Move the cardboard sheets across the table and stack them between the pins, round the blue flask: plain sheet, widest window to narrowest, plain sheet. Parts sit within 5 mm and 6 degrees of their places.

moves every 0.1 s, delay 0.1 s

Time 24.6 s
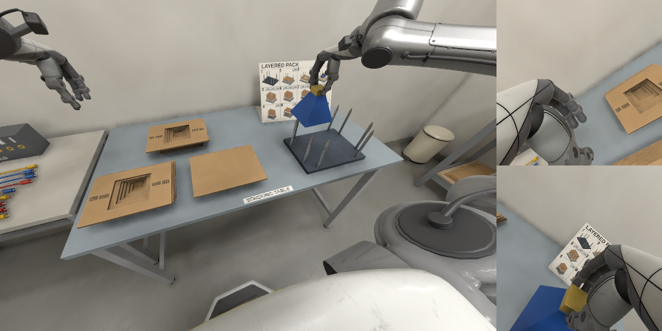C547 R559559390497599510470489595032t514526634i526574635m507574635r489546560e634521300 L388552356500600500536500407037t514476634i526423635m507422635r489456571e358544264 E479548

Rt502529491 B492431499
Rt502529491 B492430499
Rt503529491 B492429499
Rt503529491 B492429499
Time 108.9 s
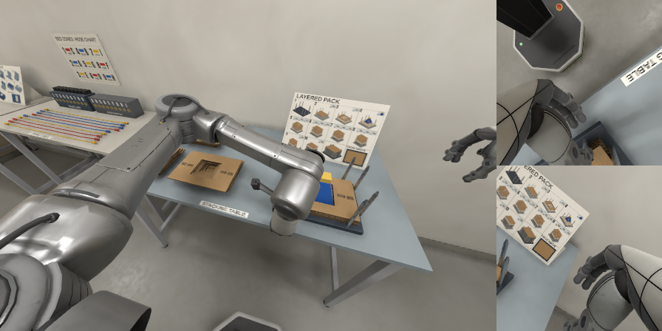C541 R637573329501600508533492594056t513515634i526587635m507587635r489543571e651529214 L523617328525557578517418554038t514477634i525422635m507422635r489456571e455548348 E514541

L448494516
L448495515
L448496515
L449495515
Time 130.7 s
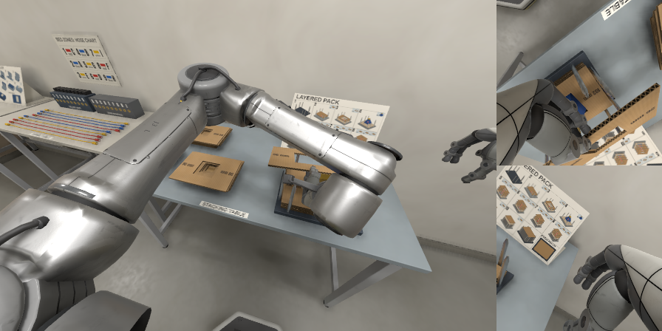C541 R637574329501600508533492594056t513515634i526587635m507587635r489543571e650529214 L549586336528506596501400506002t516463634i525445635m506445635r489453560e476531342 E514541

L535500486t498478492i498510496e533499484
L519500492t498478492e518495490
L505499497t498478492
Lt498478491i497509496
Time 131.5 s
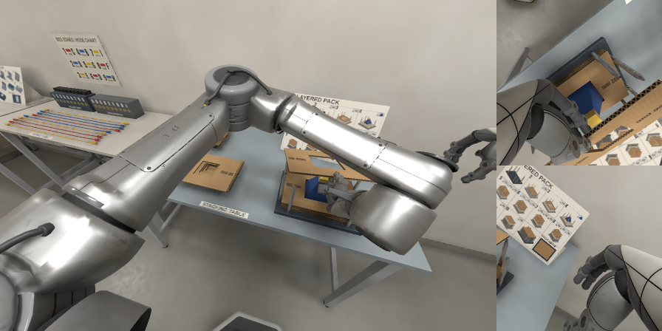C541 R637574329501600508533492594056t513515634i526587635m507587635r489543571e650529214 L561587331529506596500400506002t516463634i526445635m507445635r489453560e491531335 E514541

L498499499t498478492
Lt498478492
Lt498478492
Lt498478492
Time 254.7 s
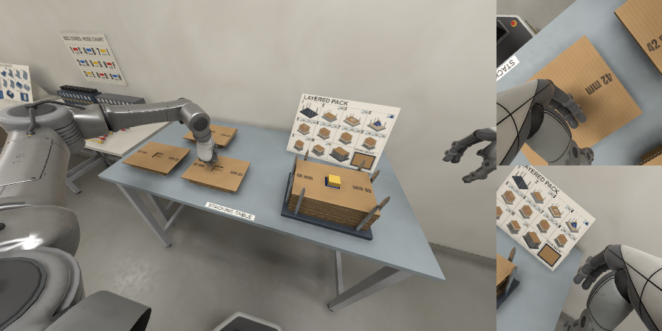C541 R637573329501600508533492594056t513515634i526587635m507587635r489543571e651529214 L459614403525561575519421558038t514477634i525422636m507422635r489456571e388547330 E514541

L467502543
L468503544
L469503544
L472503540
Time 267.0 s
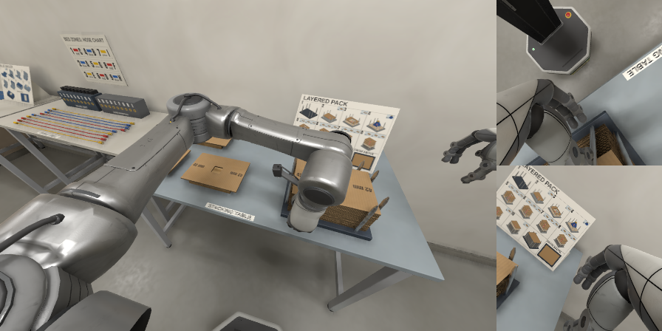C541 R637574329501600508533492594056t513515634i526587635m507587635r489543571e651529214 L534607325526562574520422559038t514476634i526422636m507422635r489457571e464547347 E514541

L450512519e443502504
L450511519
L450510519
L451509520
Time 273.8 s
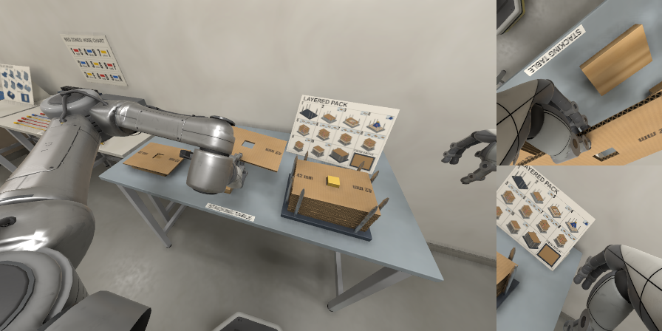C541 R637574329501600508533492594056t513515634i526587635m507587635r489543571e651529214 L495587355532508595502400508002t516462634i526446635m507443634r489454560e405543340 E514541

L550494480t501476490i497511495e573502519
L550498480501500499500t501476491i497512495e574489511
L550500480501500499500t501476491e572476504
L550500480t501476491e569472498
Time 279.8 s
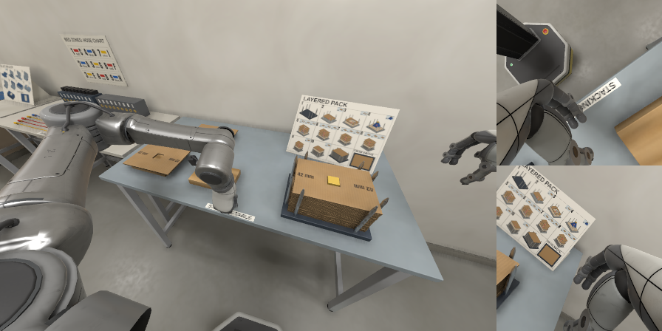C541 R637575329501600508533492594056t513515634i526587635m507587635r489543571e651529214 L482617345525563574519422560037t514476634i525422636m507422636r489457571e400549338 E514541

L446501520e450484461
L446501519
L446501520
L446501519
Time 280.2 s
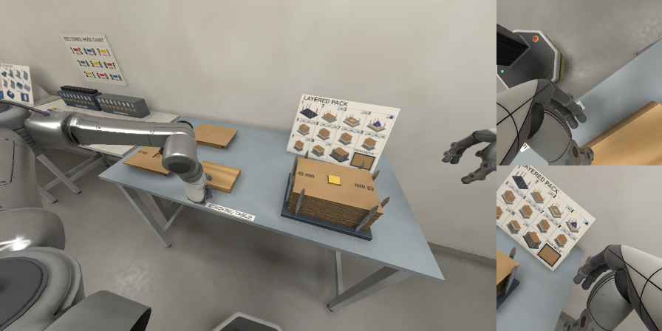C541 R637574329501600508533492594056t513515634i526587635m507587635r489543571e651529214 L459616354525563574519422560037t514476634i525422636m507422636r489457571e378542321 E514541

L446502519
L446501520
L447501520
L447501520500500500500
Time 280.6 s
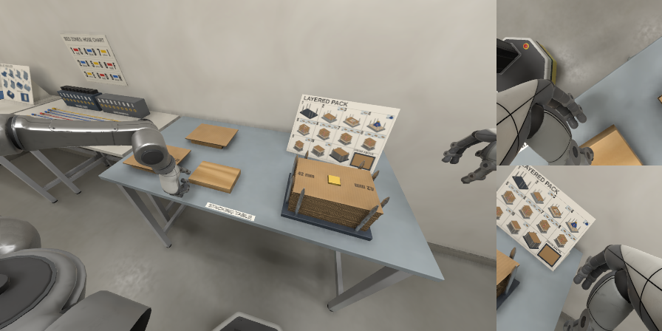C541 R637574329501600508533492594056t513515634i526587635m507587635r489543571e651529214 L436617363525563574519422560037t514476634i525422636m507422636r489457571e365537304 E514541

L447501519
L446501519
L447501519
L447501520
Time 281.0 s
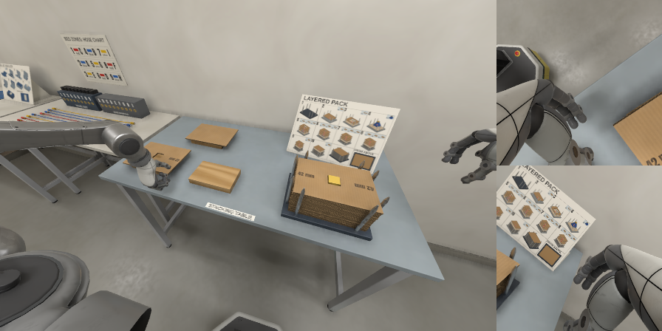C541 R637574329501600508533492594056t513515634i526587635m507587635r489543571e651529214 L414618371525563573519423560037t514476634i525422636m507422636r489457571e359533292 E514541

L447501520
L446501519
L447501519
L451501518
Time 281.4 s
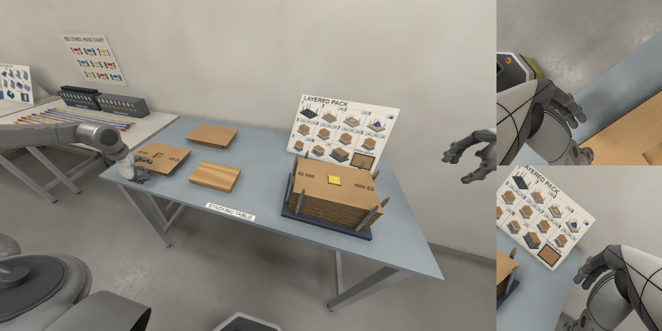C541 R637574329501600508533492594056t513515634i526587635m507587635r489543571e651529214 L391619380525564573519423561037t514476634i525422636m507422636r489457571e358532287 E514541

L457501515
L470500510
L487500504
hold
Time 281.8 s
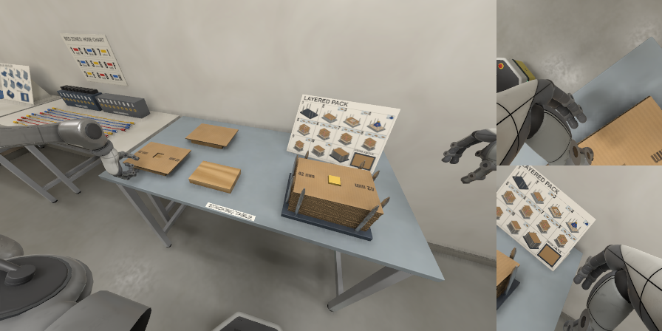C541 R637574329501600508533492594056t513515634i526587635m507587635r489543571e652529214 L375620386525563573519423560037t514476634i525422636m507422636r489457571e358534288 E514541

hold
hold
hold
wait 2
L501498499
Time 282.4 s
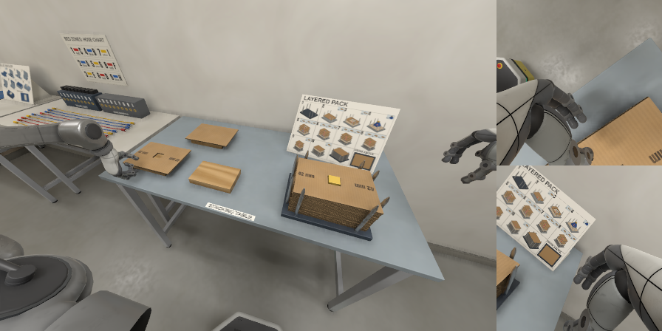C541 R637574329501600508533492594056t513515634i526587635m507587635r489543571e652529214 L375620386525563574519422560037t514476634i525422636m507422636r489457571e357534288 E514541

hold
hold
hold
L504510505t501497500i500505500m500504500e504505511
L507521510t501495500i500506500m500506500
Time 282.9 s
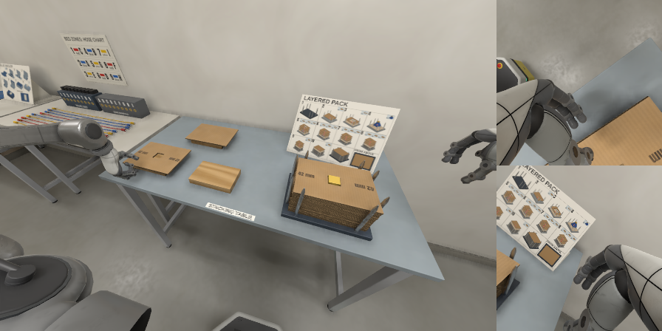C541 R637574329501600508533492594056t513515634i526587635m507587635r489543571e651529214 L375620387525563574519422560037t514476634i525423636m507423636r489457571e357534288 E514541

L508523512500499501500i500507499m500506499
L506520510t501496500i500507499m500506499
L505513508t501496500m500505500
L503508505i500504500m500504500
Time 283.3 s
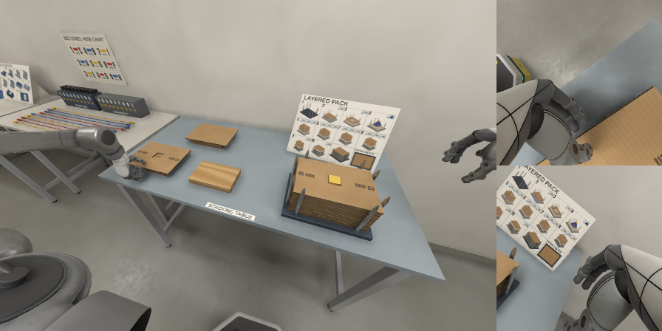C541 R637573329501600508533492594056t513515634i526587635m507587635r489543571e651529214 L379629392524563574519423560023t515470634i525432635m507431635r489457571e360539294 E514541

L502503502t501496500i500503500m500504500
Lt501496500i500504500m500505500
Lt500501500i500504500m500505500
Li500504500m500505500
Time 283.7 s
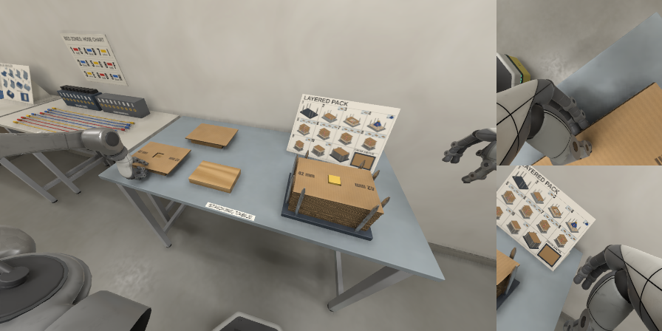C541 R637573329501600508533492594056t513515634i526587635m507587635r489543571e651529214 L379631393524563574519423560014t516467634i525437635m507436635r489457571e360541297 E514541

Li500504500m500505500
Li500504500m500505500
Li500504500m500505500
Li500505500m500500499
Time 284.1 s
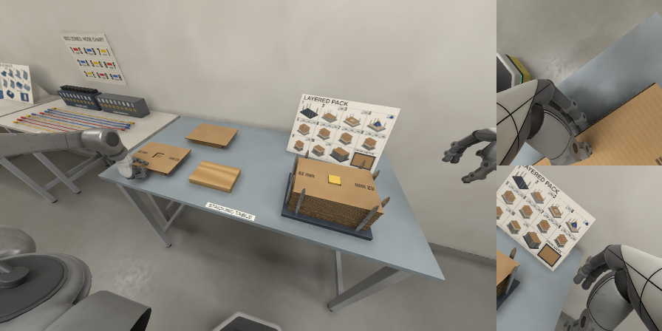C541 R637573329501600508533492594056t513515634i526587635m507587635r489543571e651529214 L379631393523563574519423560012t515469634i526441635m507442636r489457571e360541297 E514541

Lt501491498i499502499m500504498r500500499
Lt501490498r500499498
Lt501489498i499503498m499505498r500500497
L500499500t501490498i499505498m499506498r500500497
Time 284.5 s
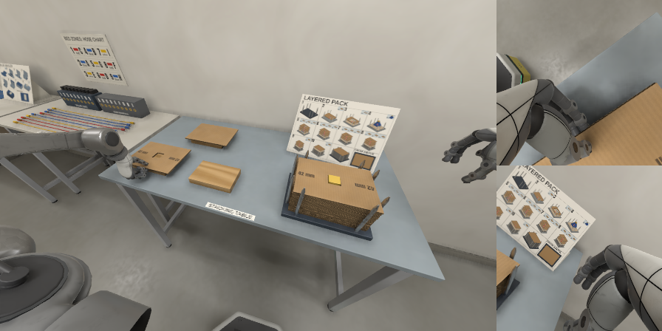C541 R637573329501600508533492594056t513515634i526587635m507587635r489543571e651529214 L379631393524563574519423560008t516467634i525442635m507442635r489456570e360541297 E514541

Lt500490498i499506498m499507497r500500497
Lt500489497i499507498r500499497
Lt501488496m500508496
Lt501487496i498507497r500499498
Lt501486496i498508497m499509496r500499498
Lt501485495m498509495
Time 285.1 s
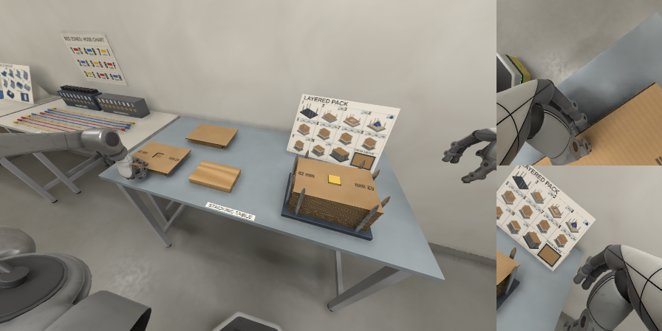C541 R637573329501600508533492594056t513515634i526587635m507587635r489543571e651529214 L379631393524563574519423560007t516466634i526443635m508443635r489455565e360541297 E514541

Lt501483495i498508497m499510495r500500498
Lt501482495i498509496m499510495
Lt501482494r500499499
L500499499501500500500t501481493m499511494r500499499
L499498495505500499500t501480493i497510496m499512494r500499499
L498496491509500497500t501480493
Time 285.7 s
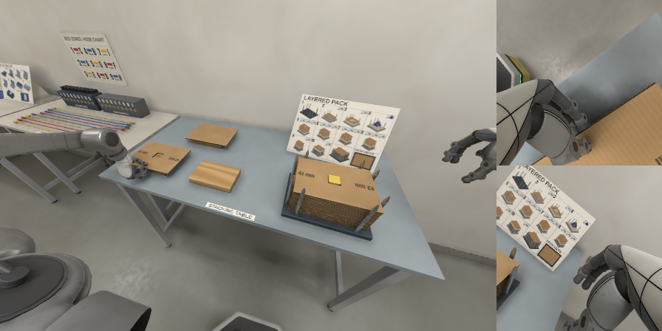C541 R637573329501600508533492594056t513515634i526587635m507587635r489543571e652529214 L379631393524563574519422560006t516465634i526443635m507443635r489454562e360540297 E514541

L498494491513500495500t501480493r500500499
L499492494516500494500t501479493
L499492496518500494500t501478493i498509497
L499490497518500495500t501478492i498508497
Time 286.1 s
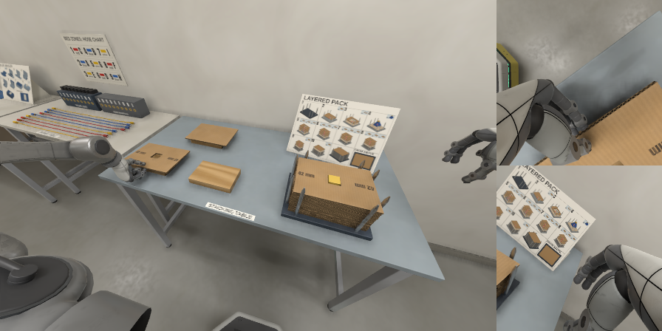C541 R637573329501600508533492594056t513515634i526587635m507587635r489543571e651529214 L379628391527547584514412545003t516465634i525446634m505446634r489454561e357537289 E514541

L500480499516500495500t500477492m501510495
L500468501514500496500t500477492
L501456503511500497500t500477492m500508497
L503448504508500498500t500477492m498507497
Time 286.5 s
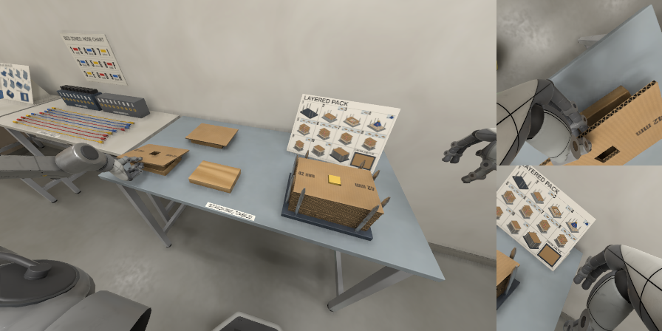C541 R637573329501600508533492594056t513515634i526587635m507587635r489543571e652529214 L379619392529525592507403524002t516465634i525447634m508448633r489454561e355533281 E514541

L509447503506500498500t500477492
L517451500505501498500t500477491
L532465492504501499500t500477491
L545479485t500477492
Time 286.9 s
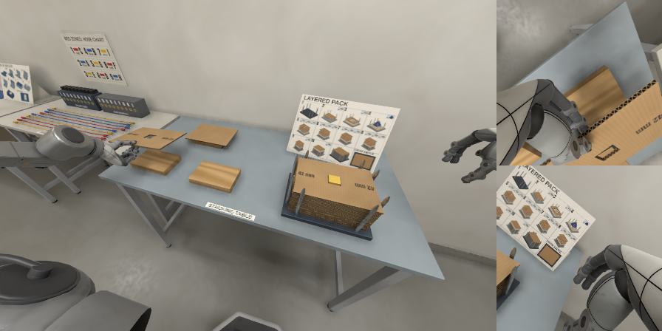C541 R637573330501600508533492594056t513515634i526587635m507587635r489543571e652529214 L382598393530516594505401515002t516465634i525447634m507447634r489454561e356524275 E514541

L551487481501501499500t499477492
L552489480501501499500t499477492
L552490480t499477492
L551490480t499476492
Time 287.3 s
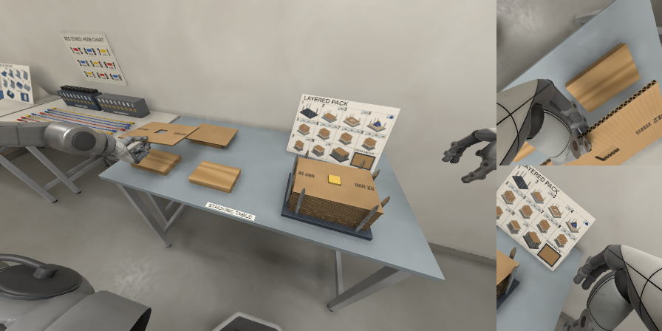C541 R637573330501600508533492594056t513515634i526587635m507587635r489543571e651529214 L402591386531513594504401512002t516465634i525447634m507447634r489454561e358519274 E514541

L551490480501500500500t499476491i499506497
L552491480t499476491
L552492481t499477491
L552493481500500499500t499477491i498506498
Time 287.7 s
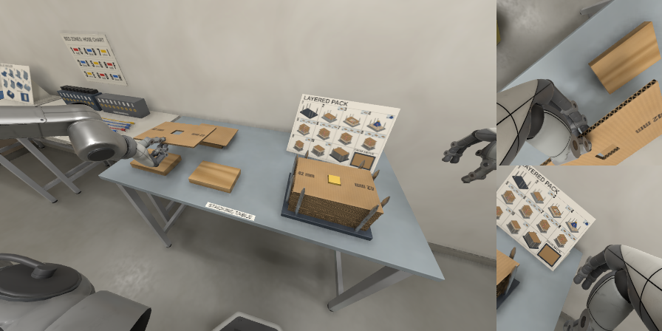C541 R637573330501600508533492594056t513515634i526587635m507587635r489543571e651529215 L424587378531511594504401511002t516465634i525446634m507447634r489454561e357522278 E514541

L552494482501501499500t499477491e504537537
L553495482t498477492e510541545
L553496482501500499500t498477491e517545552
L552498482t498477491e527546557
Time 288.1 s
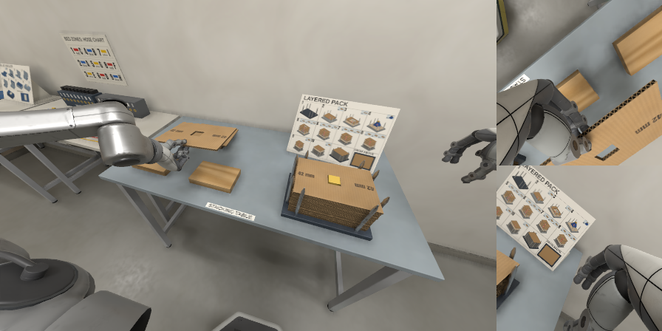C541 R637573330501600508533492594056t513515634i526587635m507587635r489543571e651529215 L446585370532510594503401510002t516464634i525446635m507447634r489454561e359537292 E514541

L553499482502500500500t498477491e537544562
L553500483502500500500t498477491
L554500483t498477491m499507497
L553500482t498477491
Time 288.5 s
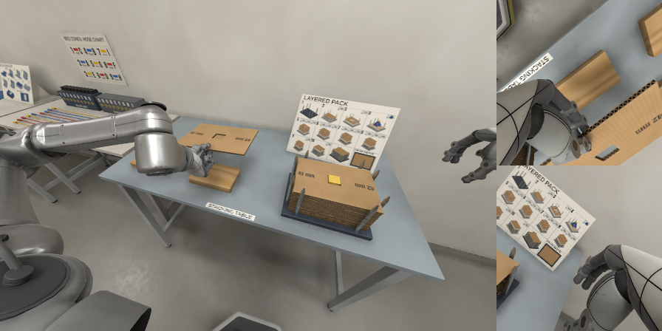C541 R637573329501600508533492594056t513515634i526587635m507587635r489543571e651529214 L468584363532508595503400508002t516464634i525446635m507447634r489454561e373555317 E514541

L553500482501500499500t498477491
L553500482t498477491m498507497e573515541
L552500481t498477491e573495536
L552500480t498477491e574478530
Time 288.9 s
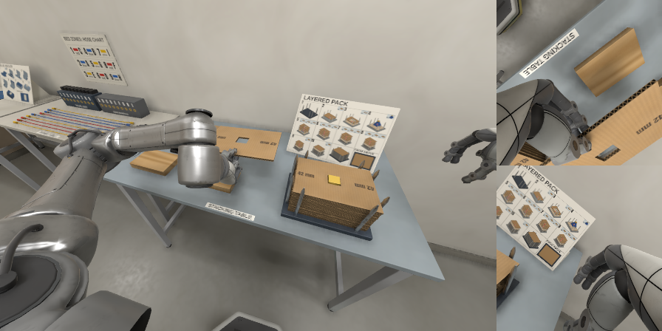C541 R637574329501600508533492594056t513515634i526587635m507587635r489543571e651529214 L491585356531507595502400507002t516464634i525446635m507447634r489454561e402566338 E514541

L551501480t497477491e574470522
L551501480500500499500t497477491e571466516
L550501480500500499500t497477491e571464509
L550501480t497477491e568462502
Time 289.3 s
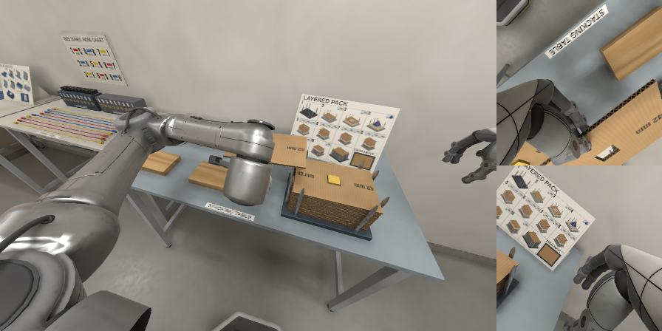C541 R637574329501600508533492594056t513515634i526587635m507587635r489543571e651529214 L513585348531506595501400506002t516464634i525446635m506447634r489454561e434555348 E514541

L550501480t497477491e568461494
L550500480500501500500t497477491e565461488
L550500479t496477491e562465483
L550501479t496477491e558471479
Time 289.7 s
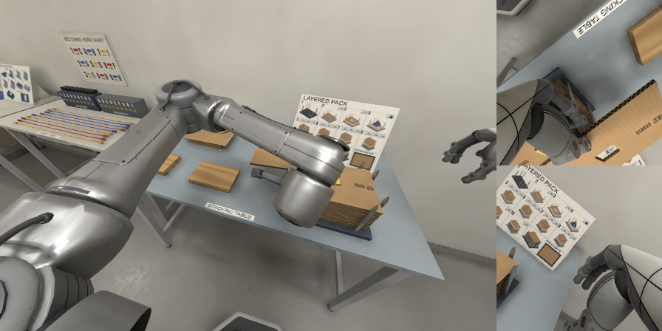C541 R637574329501600508533492594056t513515634i526587635m507587635r489543571e651529214 L535586339531505595501400505002t516464634i525446635m506447634r489454561e464538346 E514541

L550501480t496477491e553480477
L549500481t496477491e547493478
L543500483500501499500t496477491i499506498
L535500486t496477491
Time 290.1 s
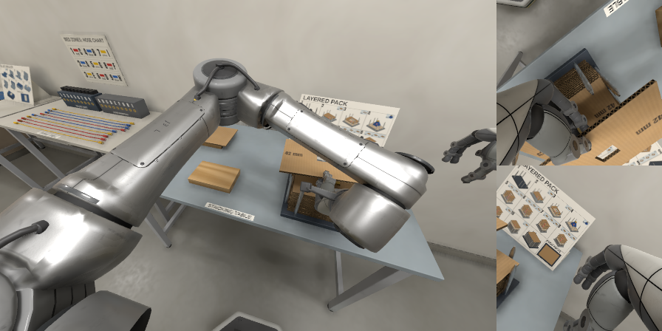C541 R637574329501600508533492594056t513515634i526587635m507587635r489543571e650529214 L557587331531505595502400505002t516464634i525446635m506447634r489454561e488529336 E514541

L519500491t495477491
Lt495477491
Lt495477491
Lt495477491
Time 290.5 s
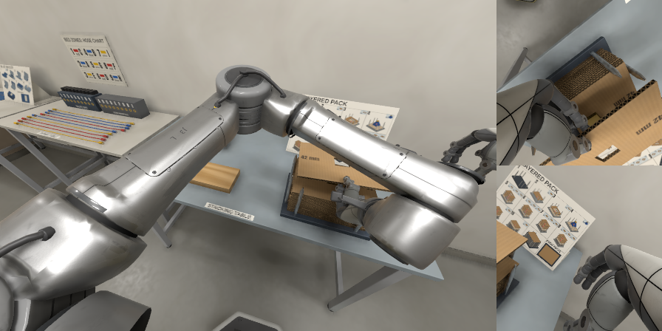C541 R636574329501600508533492594056t513515634i526587635m507587635r489543571e650529215 L567587327531505595501400505002t516464634i526446635m506447634r489454561e496531332 E514541

Lt495477491
Lt495477491
Lt495477491
L498499500t495477491
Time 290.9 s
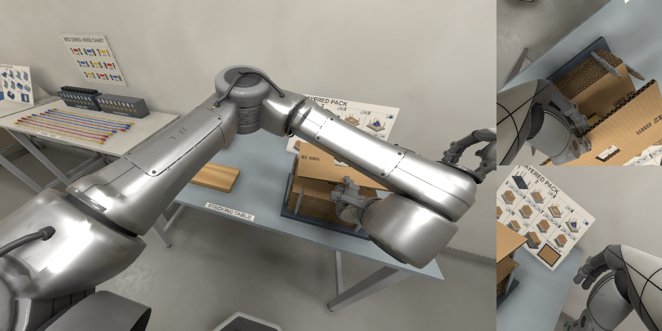C541 R637574329501600508533492594056t513515634i526587635m507587635r489543571e650529214 L567587327531505595501400505002t516464634i526446635m506447634r489454561e496531332 E514541

Lt495477491
Lt494477491
L498499499t494477491m500507497
Lt494477491
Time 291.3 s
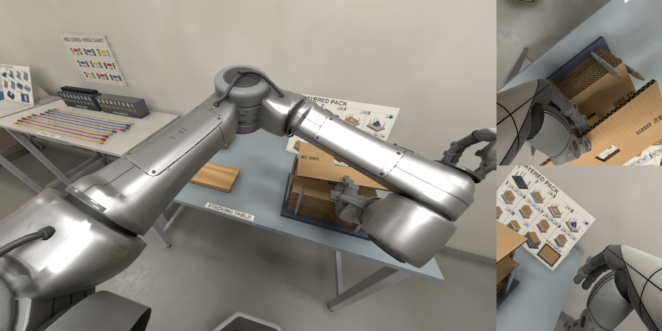C541 R637574329501600508533492594056t513515634i526587635m507587635r489543571e650529214 L567587328531505595501400505002t516464634i526446635m506447634r489454561e496531332 E514541

L498501499499500501500t494477491
L498505500497502504500t494477491
L498509500496503505500t494477491
L498512500496502504500t494477491
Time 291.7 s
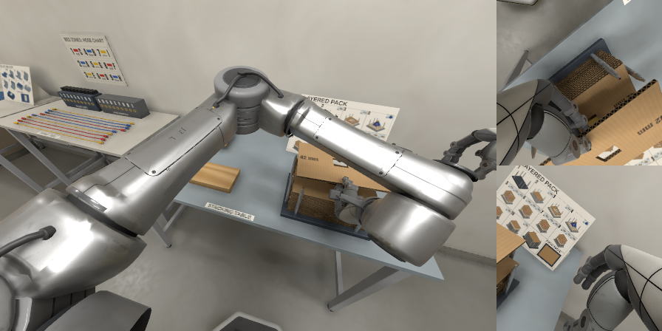C541 R637574329501600508533492594056t513515634i526587635m507587635r489543571e650529214 L566589328532508594504400507002t516464634i526446635m507446635r489454561e495532333 E514541

L499513500497501502500t494477491
L499514500497500501500t494477491
L499514499497500501500t494477491
L499514499497500501500t494477491
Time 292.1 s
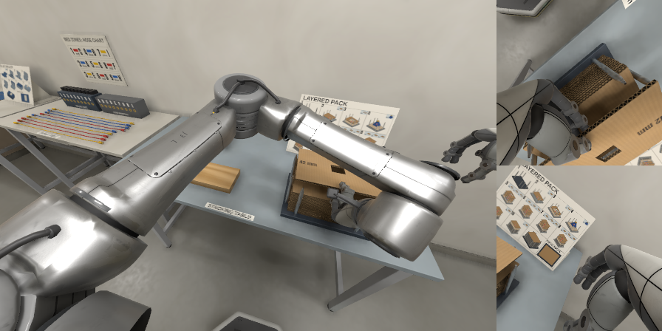C541 R637574329501600508533492594056t513515634i526587635m507587635r489543571e650529214 L566595328533514593508401512002t516464634i526446635m507446635r489454561e494535334 E514541

L499511499498500501500t494477491
L498505499t494477491
L498500499499501500500t494477491
Lt494477491
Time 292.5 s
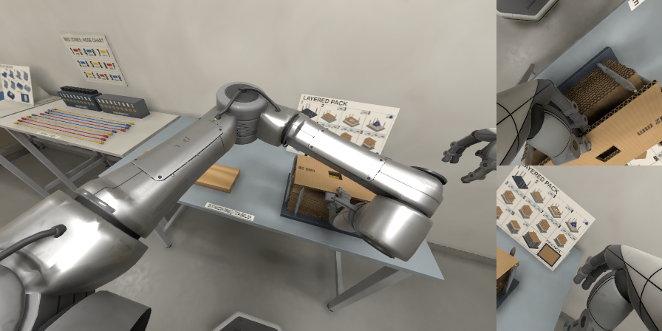C541 R637574329501600508533492594056t513515634i526587635m507587635r489543571e650529214 L566600328533518593509402515002t516464634i526446635m507446635r489454561e494539334 E514541

Lt494477491
L499498500497499500500t496488496i499503499m499503498
L500497500492499502500t500501500i500501500m500501500
L499497500488499503500i500499500m500499500
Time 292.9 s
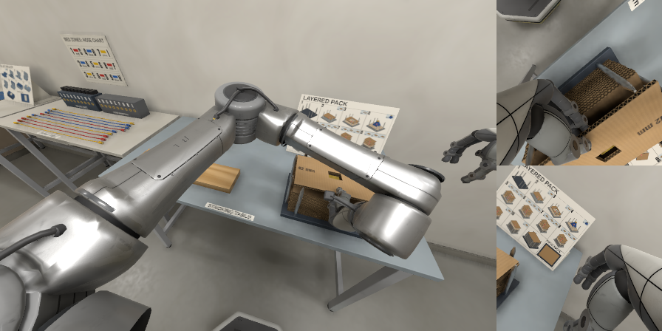C541 R637574329501600508533492594056t513515634i526587635m507587635r489543571e650529214 L566600328533520592510402518002t516464634i526445635m507446635r489454561e494539335 E514541

L498497499486498504500
L498498498486498504500t500500499i500499500m500499500
L499499499486499503500i500499500m500499500
L499501499486499503500t499504500i500494500m500495500r500500501
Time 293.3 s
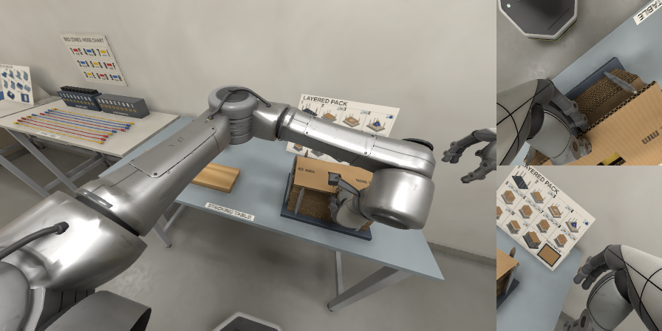C541 R637574329501600508533492594056t513515634i526587635m507587635r489543571e650529214 L566600327529539587514408537006t516466634i526444635m507444635r489454561e490541337 E514541

L499501499486499503500t499507501i500488500m500486500r500502505
L498500496489499503500t499509500i500486500m500484500r500503507
L496499490t499509500i500487500m500486500r500502507
L493498483t499507500i500489500m500491500r500500505
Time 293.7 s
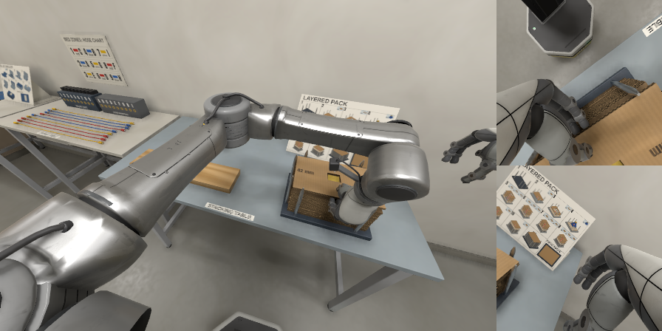C541 R637574329501600508533492594056t513515634i526587635m507587635r489543571e650529214 L566601326526557578518418554025t515473634i526433635m507431635r489456565e487545338 E514541

L489497476500500500500t499503500r500500503
L478496478498500501500i499497500r500500502
L462495489495500502500t500498500
L450499502494499502500
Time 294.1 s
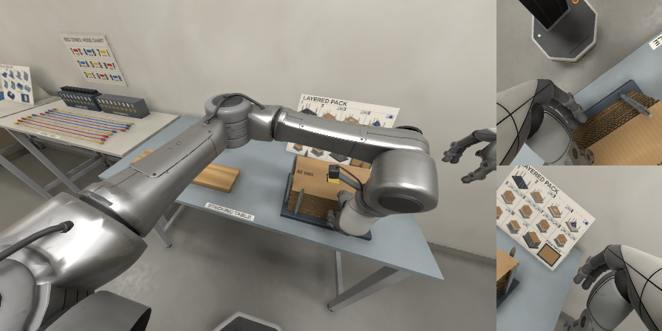C541 R637574329501600508533492594056t513515634i526587635m507587635r489543571e650529214 L561600318526558577519419555040t514479634i526422635m507423635r489457571e487545339 E514541

L446507512t500498500
L447513516
L448516517
L449516519
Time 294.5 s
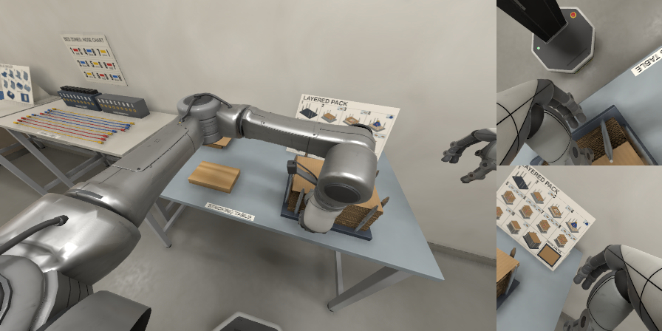C541 R637574329501600508533492594056t513515634i526587635m507587635r489543571e651529214 L540603321525563574519422560038t514477634i525422635m507422635r489457571e468547346 E514541

L449515522
L450513525
L452511529
L455509533e440499495
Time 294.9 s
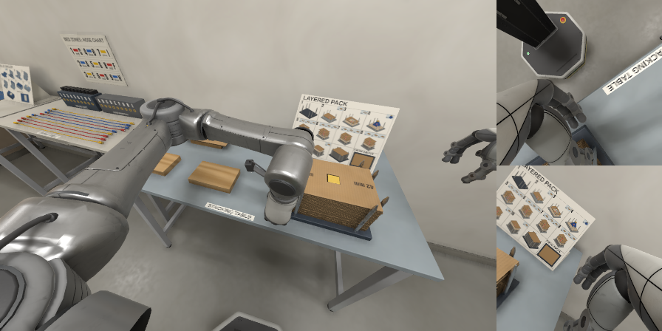C541 R637574329501600508533492594056t513515634i526587635m507587635r489543571e651529214 L519609331525563574519422560038t514477634i525422635m507422635r489457571e443551349 E514541

L458507536
L461505539
L464504542500500500500
L465503544
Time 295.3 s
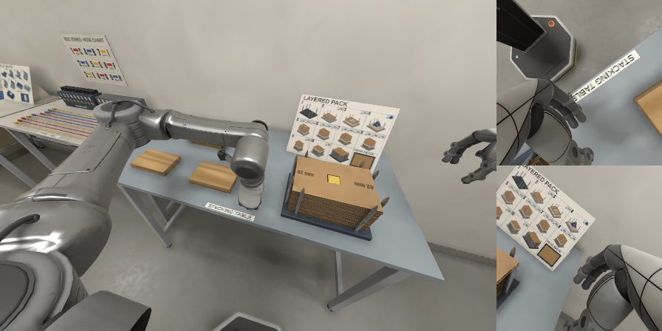C541 R637574329501600508533492594056t513515634i526587635m507587635r489543571e651529214 L502613346524563574519422560038t514477634i525422635m507422635r489457571e419551345 E514541

L465502544
L466501543
L466502543
L465502544
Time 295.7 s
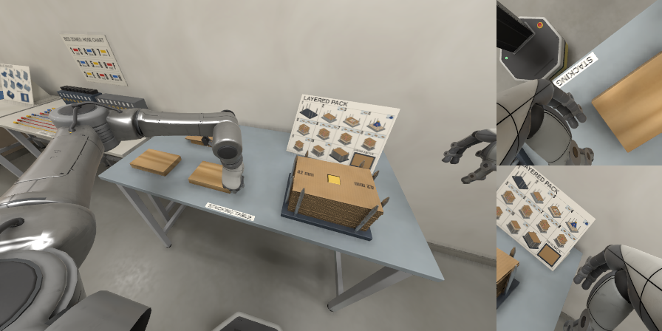C541 R637574329501600508533492594056t513515634i526587635m507587635r489543571e651529214 L488614365524563573520423560038t514477634i525422635m507422635r489457571e402550338 E514541

L465502544
L466501544e484498490
L466502543e489500493
L467502543e494502496
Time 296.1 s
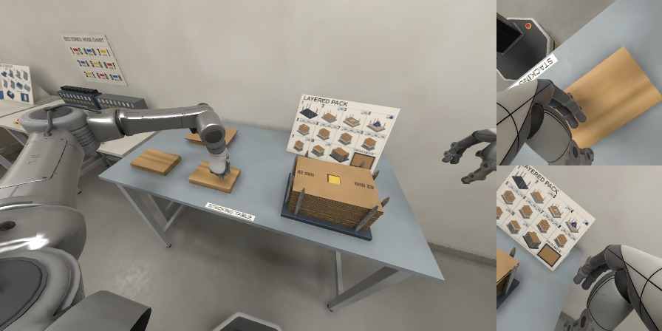C541 R637574329501600508533492594056t513515634i526587635m507587635r489543571e651529214 L473615385524564573520423560038t514477634i525422635m507422635r489457571e393549333 E514541

L466502543
L466502544
L466502544
L467502543
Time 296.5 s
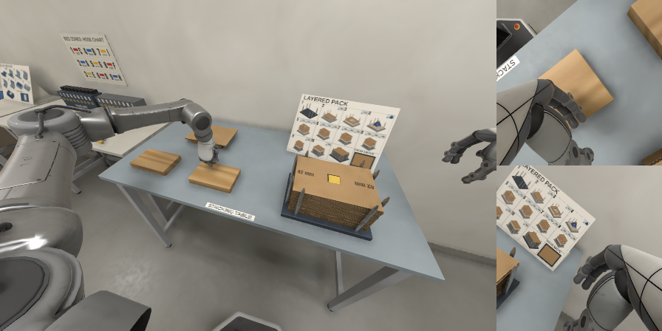C541 R637574329501600508533492594056t513515634i526587635m507587635r489543571e651529214 L459616404524563573520423560038t514477634i525422635m507422635r489457571e390550331 E514541

L468502543
L468503544
L469504544
L471504541
